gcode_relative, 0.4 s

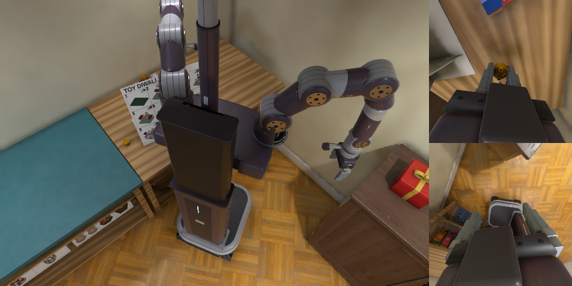R 146 -489 131, 0 0 -100, -94 -34 0, 94. L 465 386 107, 1 0 -100, 89 46 1, 31. Base. Camera -558 -217 1148, 51 20 -83, 38 -93 0

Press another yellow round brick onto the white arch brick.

T1 G91 G1 X0.0 Y0.4 Z0.2
T2 G91 G1 X-73.4 Y70.0 Z0.7 A0.0 B-0.3 C-5.5 S21.3
